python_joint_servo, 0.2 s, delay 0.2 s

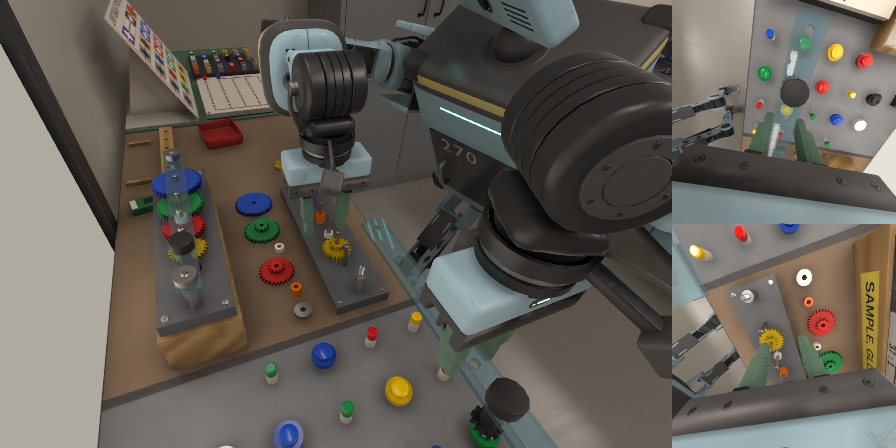R joints 134 12 -86 83 101 -98 3, 522 -14 109, 0 0 -100, 93 -36 0, 39. L joints 151 38 -104 81 -69 98 115, 570 254 173, 0 0 -100, 96 -30 0, 29. Torso joints 330. Base. Camera 771 291 458, -50 -56 -66, -77 63 5
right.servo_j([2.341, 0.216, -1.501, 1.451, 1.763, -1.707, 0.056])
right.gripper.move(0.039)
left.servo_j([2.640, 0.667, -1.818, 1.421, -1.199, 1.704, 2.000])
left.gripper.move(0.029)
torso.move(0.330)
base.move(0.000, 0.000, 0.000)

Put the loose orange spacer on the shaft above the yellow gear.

right.servo_j([2.258, 0.091, -1.533, 1.141, 1.664, -1.667, -0.200])
right.gripper.move(0.031)
left.servo_j([2.640, 0.667, -1.818, 1.421, -1.198, 1.704, 2.000])
left.gripper.move(0.018)
